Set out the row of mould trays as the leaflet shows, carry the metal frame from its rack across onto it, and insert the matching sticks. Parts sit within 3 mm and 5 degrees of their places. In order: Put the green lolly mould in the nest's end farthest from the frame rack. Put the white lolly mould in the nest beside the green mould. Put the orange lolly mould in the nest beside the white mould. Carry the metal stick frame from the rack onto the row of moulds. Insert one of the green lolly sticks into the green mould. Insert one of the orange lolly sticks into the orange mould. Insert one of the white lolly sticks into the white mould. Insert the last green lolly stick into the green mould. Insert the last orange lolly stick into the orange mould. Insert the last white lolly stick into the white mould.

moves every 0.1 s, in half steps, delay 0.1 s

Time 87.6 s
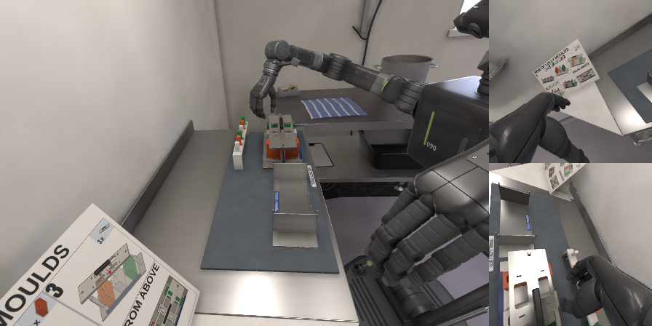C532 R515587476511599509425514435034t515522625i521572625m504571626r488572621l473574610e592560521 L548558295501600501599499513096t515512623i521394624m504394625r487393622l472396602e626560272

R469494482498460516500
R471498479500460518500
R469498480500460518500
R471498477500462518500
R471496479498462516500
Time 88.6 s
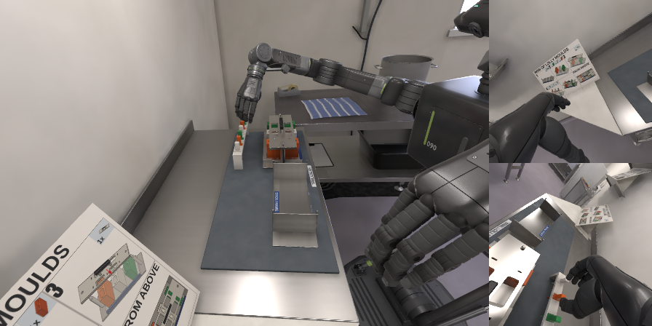C532 R498586464478597504482500402034t515522625i521572625m504571626r488572621l473574610e578562509 L548558294501600501599499513096t515512623i521394624m504394625r487393622l472396602e626560272

R469496482500464516500
R473498481500468514500
R480498484499476510500
R487496490499484506500
R493496495500492504500
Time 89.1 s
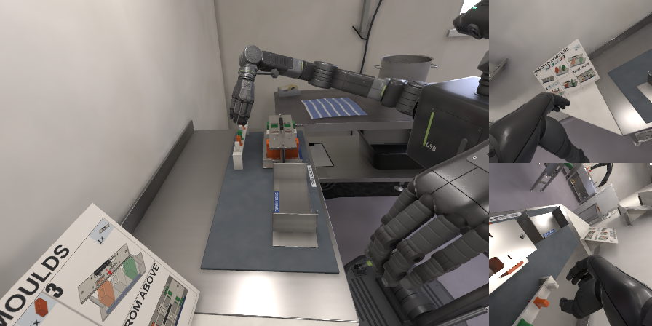C532 R491586459468595496507499400034t515522625i521572625m504571626r488572621l473574610e573562501 L548558294501600501599499513096t515512623i521394624m504394625r487393622l472396602e626560272

R500498498500496502500
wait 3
R502498502
hold
R503498506
hold
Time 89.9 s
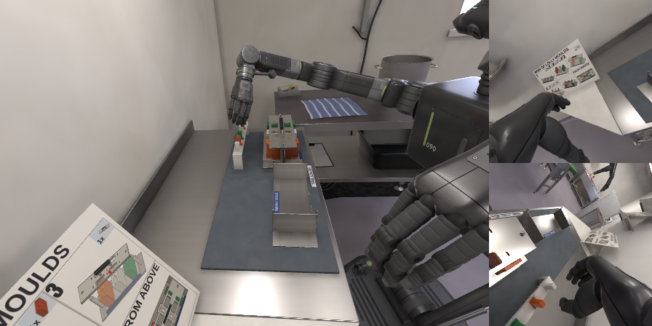C532 R490586459467594495511499401034t515522625i521572625m504571626r488572621l473574610e572562499 L548558294501600501599499513096t515512623i521394624m504394625r487393622l472396602e626560272

hold
hold
B501499499
B504492491
B511478476
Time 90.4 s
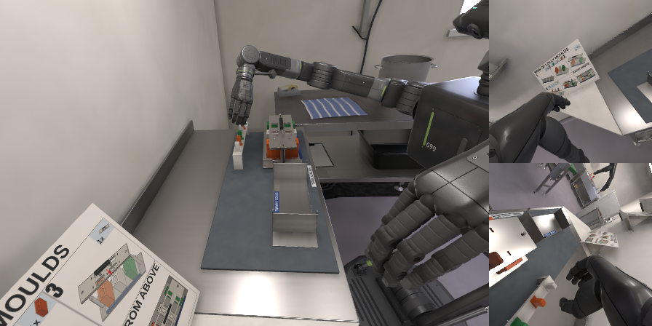C532 R490586459466594495511499401034t515522625i521572625m504571626r488572621l473574610e572562499 L548558295501600501599499513096t515512623i521394624m504394625r487393622l472396602e626560272

B518464461
B522454451
B523452449
B521457454
B515470468
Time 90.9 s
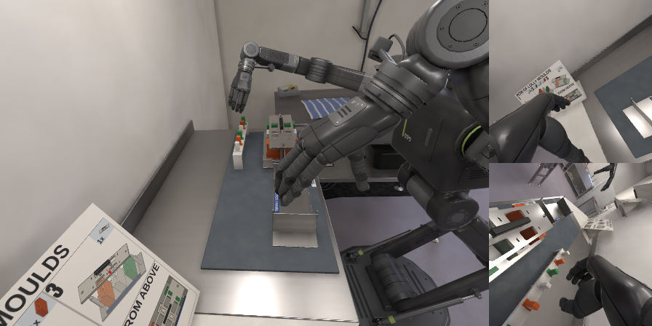C532 R488587499466594499498498400034t515522625i521572625m504571626r488572621l473574610e575562527 L523558328501600500600499499096t515512623i521394624m504394625r487393622l472396602e598560294

B507486484
hold
hold
hold
hold
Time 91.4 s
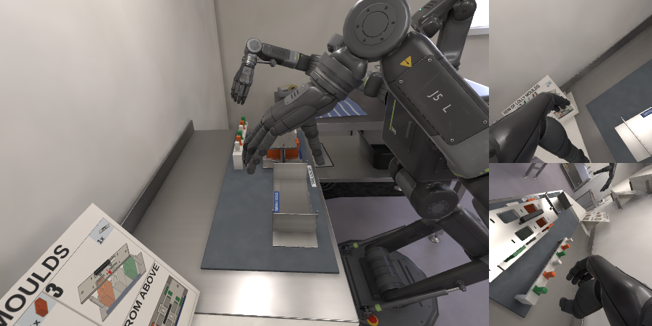C532 R491585514466594502492499400034t515522625i521572625m504571626r488572621l473574610e578561539 L516558341501600501600499494096t515512623i521394624m504394625r487393622l472396602e588560304

hold
hold
hold
hold
hold
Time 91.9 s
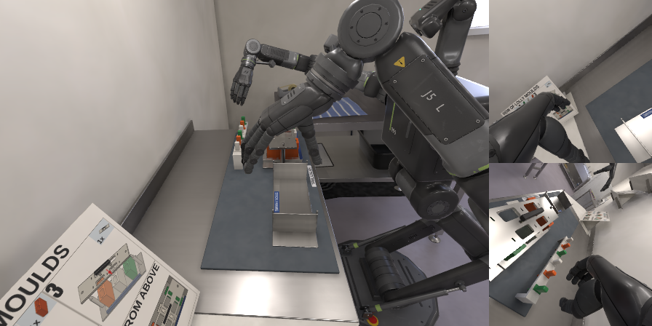C532 R490586515466594501492499400034t515522625i521572625m504571626r488572621l473574610e578562538 L514558343501600501600499493096t515512623i521394624m504394625r487393622l472396602e587560305

hold
hold
Rt500499500i500501501
Rt500493501i499509502m500493497r500496498l500499500
Rt500481501i497520501m501478479r501480487l502487496
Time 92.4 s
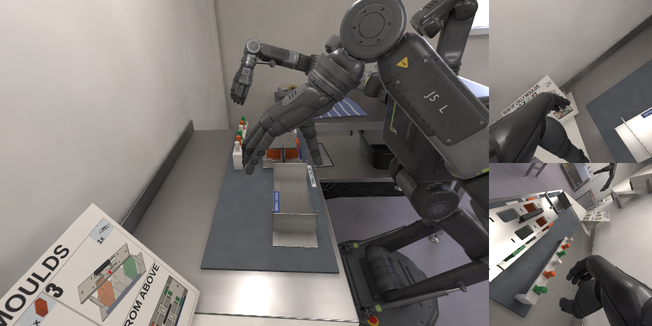C532 R490586515466594502492499400034t515522625i521572625m504571626r488572621l473574610e578562538 L514558342501600501600499494096t515512623i521394624m504394625r487393622l472396602e587560305

Rt500472499i495525499m502475463r502468466l505472483
Rt500473497i495524496m502483458r502474456l506467462
Ri497515497m501494471r501490462l503480456
Rm500498489r501499482
Rm500499495
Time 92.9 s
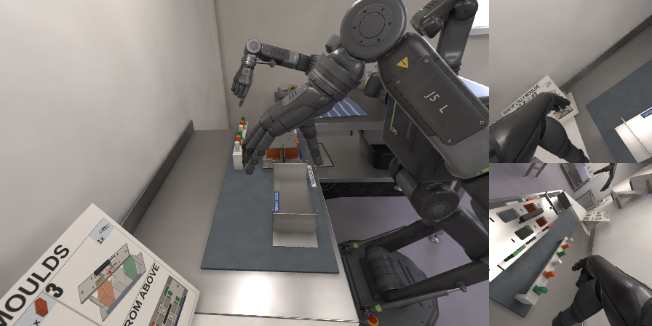C532 R490586515466594502492499400070t515489623i515605624m506544577r490539572l478538566e578562538 L514558342501600501600499494096t515512623i521394624m504394625r487393622l472396602e587560305

Rr500501496l501501497
hold
R503502501t500510502i500495502
R503512501t500516502i500489502
R503532503t500515501i500489502
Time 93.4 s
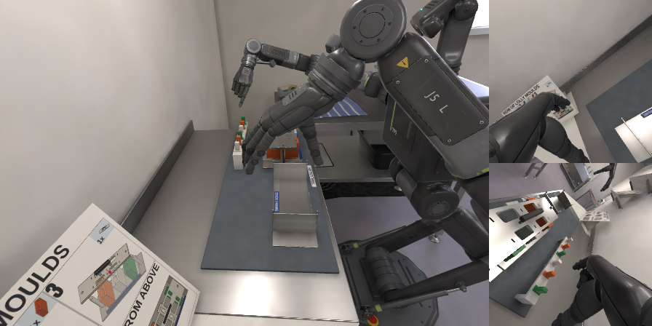C532 R490586515466594502492499400069t515490624i515605624m506543574r490540567l479539560e578562538 L515558342501600501600499494096t515512623i521394624m504394625r487393622l472396602e587560305

R503552503t500510500i500488500
R503566503t500509499i500490499
R503568501t500512500i500490500
R502560499t500512500i500489500
R502548499t500511500i500487500
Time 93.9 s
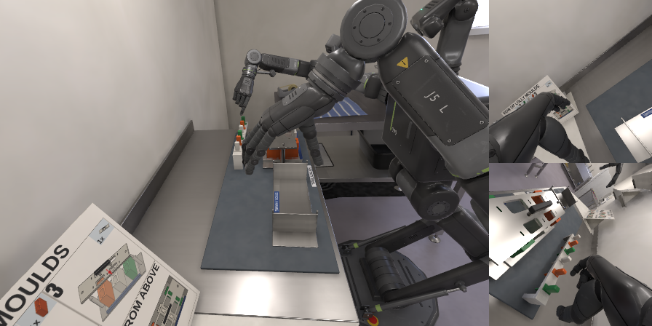C532 R490598515466594502492499400039t515511624i515586625m506543574r490540567l479539560e579568541 L514558342501600501600499494096t515512623i521394624m504394625r487393622l472396602e587560305

R502536499t500509500i500488500
R503528501t500508500i500489500e506508504
R502518499t500503499i500495499r500500499
R504510499t500499500i500498500
Rt501500500i500499500
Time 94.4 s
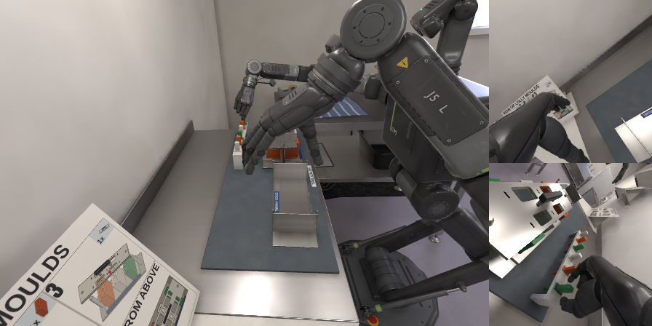C532 R490607515466594502492499400016t515524624i515569625m506543574r490540566l479539560e580572543 L515558342501600501600499494096t515512623i521394624m504394625r487393622l472396602e587560305

Rt501509498i501490498m500500498r500500499l500500499
Rt500502500i500498500m500501500r500500501l500499500
Rt500502500i500498500r499500500
Rt499498501i499502501r500500501
Rt500503500i500497500
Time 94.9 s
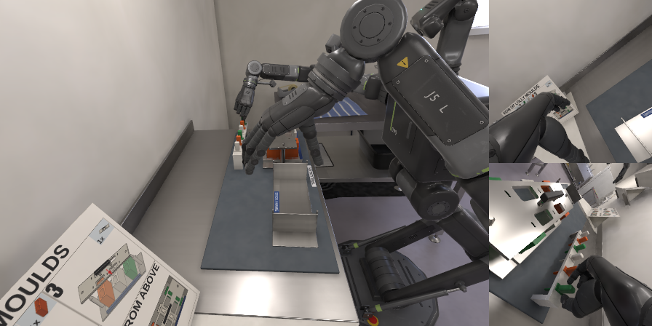C532 R490608515466594502492499400012t515527624i516565625m506544574r490540566l479539560e580572543 L515558342501600501600499494096t515512623i521394624m504394625r487393622l472396602e587560305

Rt500504500i500496500
Rt500505500i500496500l500501500
Rt500504500i500496500
Rt500504500i500496500
Rt500504500i501496500
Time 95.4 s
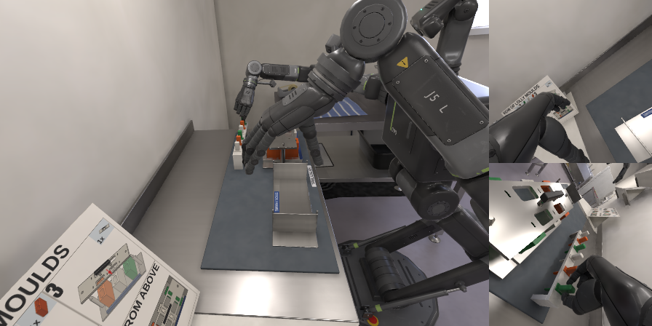C532 R490608515466594502492499400005t515532624i516560625m506544574r490540567l479539560e580572543 L515558342501600501600499494096t515512623i521394624m504394625r487393622l472396602e587560305

Rt500504500i501496500
Rt500501500i500499500r500500499
Rt500505498i500495498m500500498r500500498l500500498
Rt501506498i501493498m500500497r500500497
R501496502t500508498i501492498m500500497r500500497l501500497
R501488502m500500497r500500497
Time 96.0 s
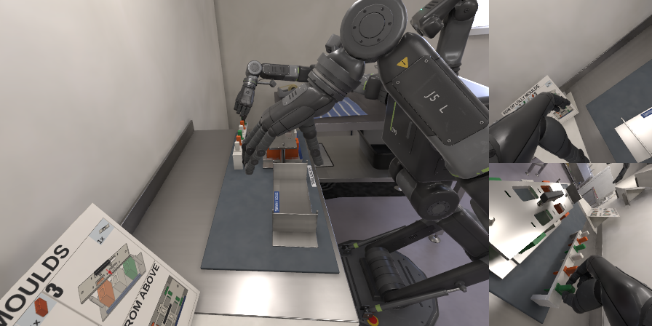C532 R490608515466594502492499400001t515534624i516558625m506544572r490540564l478539558e580572543 L514558342501600501600499494096t515512623i521394624m504394625r487393622l472396602e587560305

R503476501m500500497r500500497l501501498
R502460499t501507498m500500497r500500497l500500498
R502446499m500500497r500500497l500500498
R502424499
R507408502m500500497r500501498l500501498
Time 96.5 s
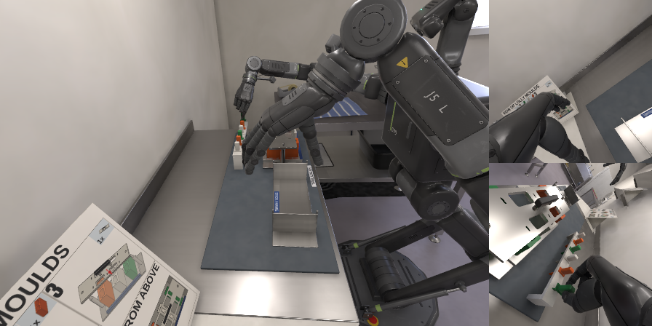C532 R490602515466594501492499400001t515535624i516557626m506544568r490540560l479540555e580570542 L515558342501600501600499494096t515512623i521394624m504394625r487393622l472396602e587560305

R524396496e505452496
R544402492e523458513
R570422483498500501500m500500499r500501499l500501499e549472541
R592450478
R606472471
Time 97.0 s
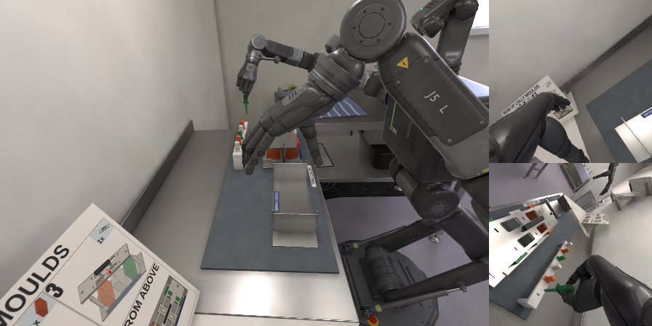C532 R497581513466594501492499400001t515535624i516557626m507544565r490541558l478541553e583561544 L515559342501600501600499494096t515512623i521394624m504394625r487393622l472396602e587560304

R612488469498498501500
R615494466
R615500464e582510545
R608506464497500499500
R599514467
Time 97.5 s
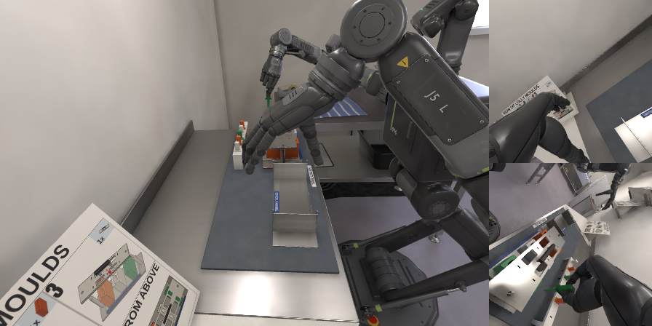C532 R522577506465594501493498400001t515535624i516557626m507545565r490542558l478542552e602563557 L515558342501600501600499494096t515512623i521394624m504394625r487393622l472396602e587560305

R578526476
R554532484497498499500
R528534495
R512528498
R504518501
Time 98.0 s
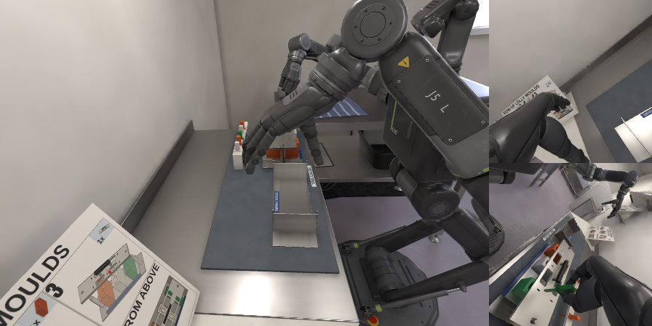C532 R539584501465594499493497400001t515535624i516557626m507545565r490542558l478542552e615568563 L515558342501600501600499494096t515512623i521394624m504394625r487393622l472396602e587560305

L502498499
hold
hold
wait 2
R499500498
hold
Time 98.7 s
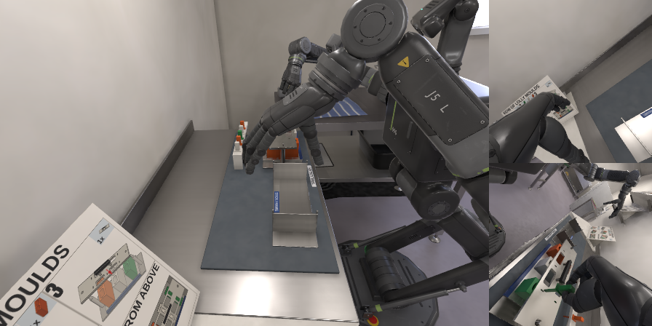C532 R539585501466594499493496400001t515535624i516557626m507545565r490542558l478542552e615568563 L515558342501600501600499494096t515512623i521394624m504394625r487393622l472396602e587560305

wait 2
R503498501
R503500503497500499500
R506500504
R505504503
R504506501
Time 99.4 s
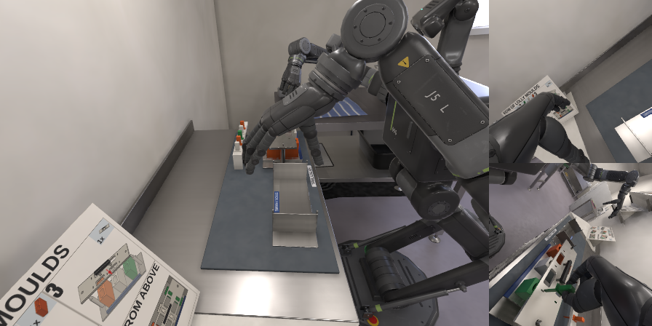C532 R539586501466594498493495400001t515535624i516557626m507545565r490542558l478542552e616568563 L515558342501600501600499494096t515512623i521394624m504394625r487393622l472396602e587560305

R503510501
R503508501
R503508501
R502508499
R500512500
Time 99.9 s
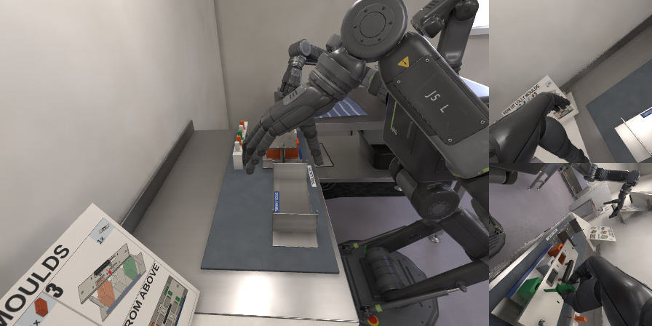C532 R539588502466594498493495400001t515535624i516557626m507545565r490542558l478542552e616569563 L515558342501600501600499494096t515512623i521394624m504394625r487393622l472396602e587560305

R500498500
hold
hold
hold
hold
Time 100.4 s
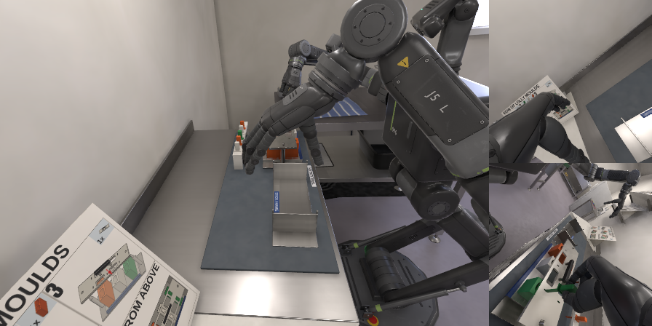C532 R539588502466594498493495400001t515535624i516557626m507545565r490542558l478542552e616569563 L515558342501600501600499494096t515512623i521394624m504394625r487393622l472396602e587560305

hold
R500492500
R500488500
R500492500498502501500
R499500498
hold
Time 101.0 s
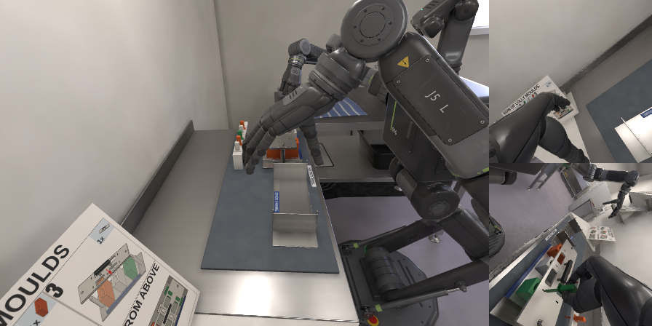C532 R539587502466594498493495400001t515535624i516557626m507545565r490542558l478542552e616569563 L515558342501600501600499494096t515512623i521394624m504394625r487393622l472396602e587560305

hold
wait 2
R504500499
hold
R504504499
R502508499
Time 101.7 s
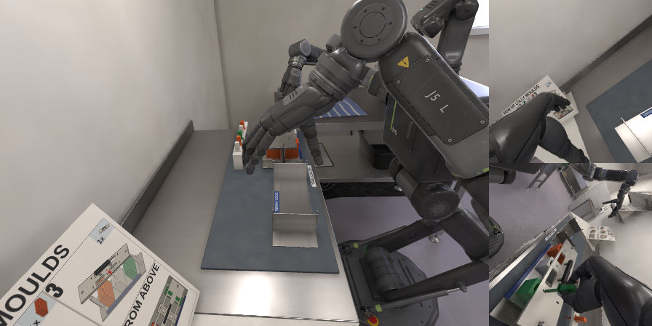C532 R539588501466594498492495400001t515535624i516557626m507545565r490542558l478542552e616569563 L515558342501600501600499494096t515512623i521394624m504394625r487393622l472396602e587560305

R503512501
R501512502
R501510502
R500508500
R502506499
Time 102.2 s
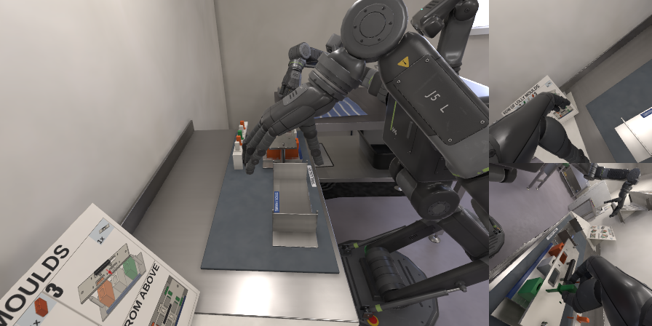C532 R539590501466594497492495400001t515535624i516557626m507545565r490542558l478542552e617570563 L515558342501600501600499494096t515512623i521394624m504394625r487393622l472396602e587560305

R502502499
hold
hold
R500506500
R500516500
R503532501
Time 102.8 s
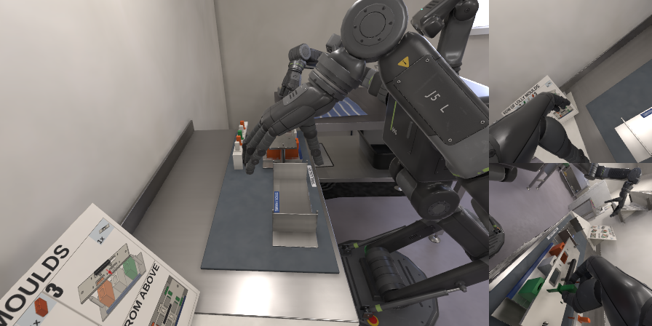C532 R539592501466594497492495400001t515535624i516557626m507545565r490542558l478542552e617570564 L515558342501600501600499494096t515512623i521394624m504394625r487393622l472396602e587560305

R503540501497500499500
R503540501
R503534501i501492497r499501499
R502524499
R502518499
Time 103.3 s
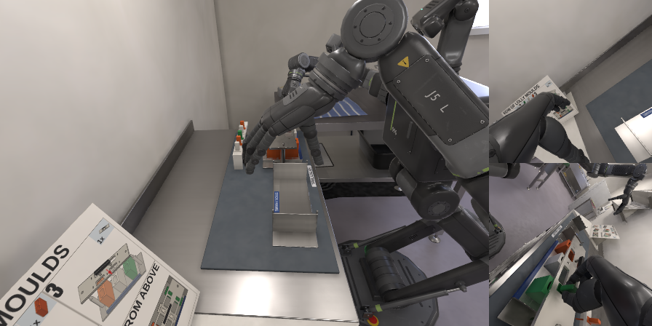C532 R539600502467594496492493401001t515535624i516557626m507545565r490542557l478542552e619573564 L515558342501600501600499494096t515512623i521394624m504394625r487393622l472396602e587560305

hold
hold
hold
Rt501506498i501494498
Rt500502500i500498500
Rt500499500i500501500
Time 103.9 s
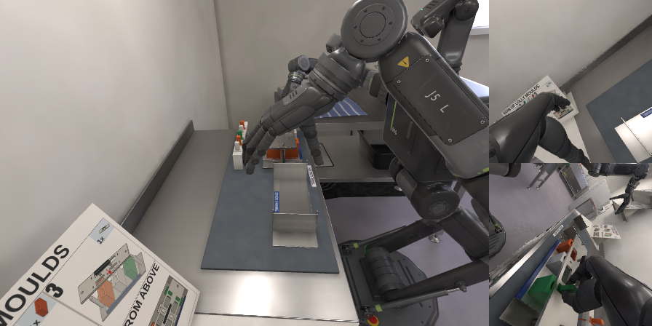C532 R539602501466594496492493401001t515534624i516557625m507545565r490542557l478542552e620573564 L515558342501600501600499494096t515512623i521394624m504394625r487393622l472396602e587560305

Rt500499500i500501500
Rt500498500i500502500
Rt500498500i499502500
Rt500495500i499506500m500500501r500499501l500499501
Rt500494500i499508500m500501503r500500502l501498503
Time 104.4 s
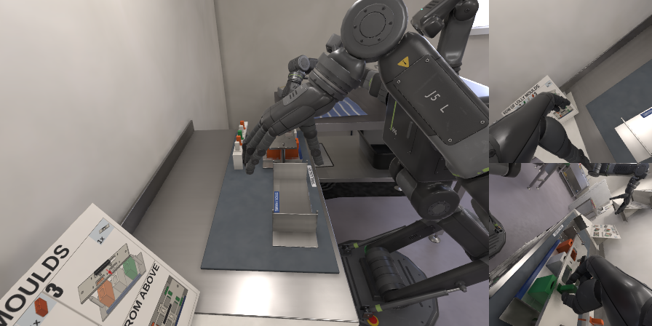C532 R539602501466594496492493401005t515532625i515560626m507545565r490542557l478542552e620573564 L515558342501600501600499494096t515512623i521394624m504394625r487393622l472396602e587560305

Rm500501504r500498506l500499502
Rm500499506l501498503
Rr500500504l501498503
Rm500500502r500501503
Rm500500502r500500502l500500502
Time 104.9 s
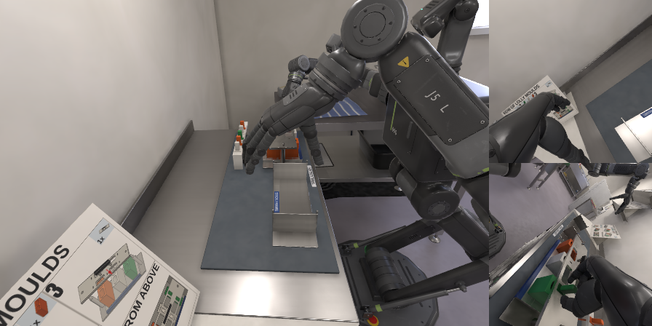C532 R539602501466594496492493401014t515526624i515568626m507544571r490541563l479538557e620573564 L515558342501600501600499494096t515512623i521394624m504394625r487393622l472396602e587560305

R500486500r500500502
R498472501l500500501
R493448498m499500502r500500501l500500501
R482436497502500499500
R453444497e446474484
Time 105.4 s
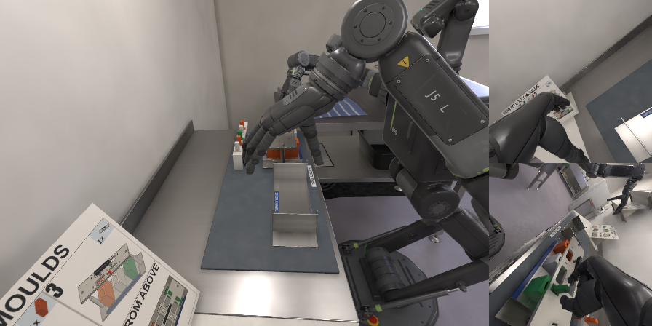C532 R538596501466594496492493401014t515526624i515568626m506544574r490541566l478538559e618572564 L515558342501600501600499494096t515512623i521394624m504394625r487393622l472396602e587560305

R420466501503500501500l501501501
R396492503504500501500
R386506504
R386514504504500501500
R386516504e414492449
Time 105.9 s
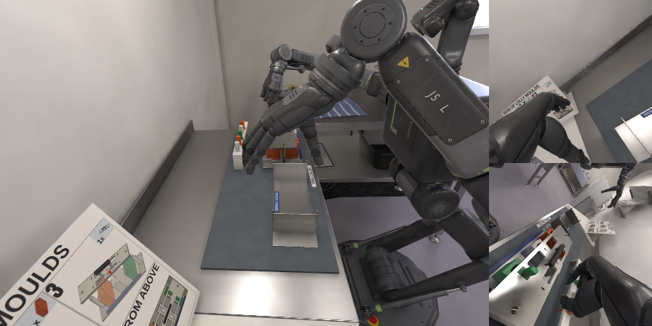C532 R517591502467594498493496400014t515526624i515568626m506544574r490541566l479539560e601568557 L515558342501600501600499494096t515512623i521394624m504394625r487393622l472396602e587560305

R388518505505500503500
R390520505505500503500
R410532502
R433544501
R465548501
